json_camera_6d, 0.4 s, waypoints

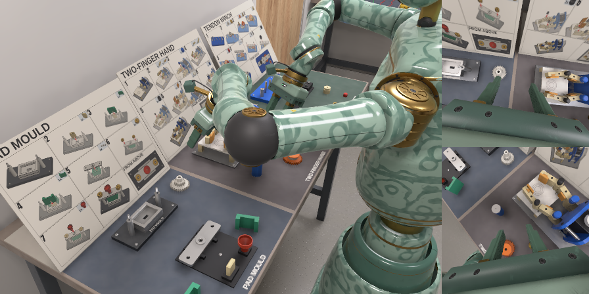R 152 -79 1153, -41 86 31, -52 -50 70, 45. L -56 -27 1045, -39 56 73, 56 -49 67, 60. Base. Camera 1539, 0 -81 -58
{"right": {"position": [0.152, -0.079, 1.153], "rotation": [-0.752, -0.125, -0.647, -0.516, -0.500, 0.696], "gripper": 0.045}, "left": {"position": [-0.056, -0.027, 1.045], "rotation": [-0.731, -0.671, 0.126, 0.562, -0.486, 0.670], "gripper": 0.060}, "base": [0.000, 0.000, 0.000]}

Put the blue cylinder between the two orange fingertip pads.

{"right": {"position": [0.115, -0.023, 1.097], "rotation": [-0.743, -0.135, -0.656, -0.521, -0.499, 0.693], "gripper": 0.045}, "left": {"position": [-0.094, 0.014, 0.979], "rotation": [-0.658, -0.724, 0.207, 0.668, -0.435, 0.604], "gripper": 0.060}, "base": [0.000, 0.000, 0.000]}
